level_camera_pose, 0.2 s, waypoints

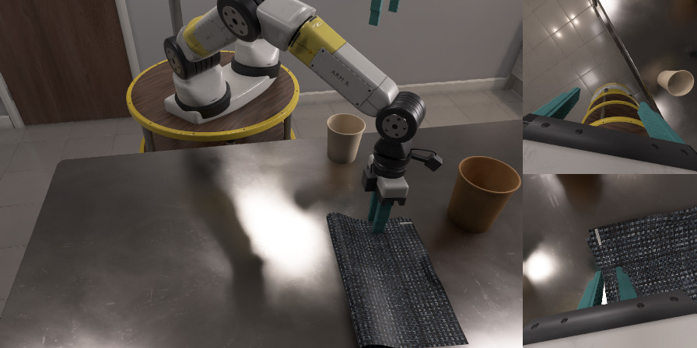R 246 663 618, 0 100 -4, 6 -4 -100, 25. L 321 382 1100, 0 100 0, -60 0 -80, 110. Camera 1577, 0 65 76, 100 1 0
R562666404500600496506496400025 L580595525500600500440500420110

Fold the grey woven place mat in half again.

R562666404500600495506495400020
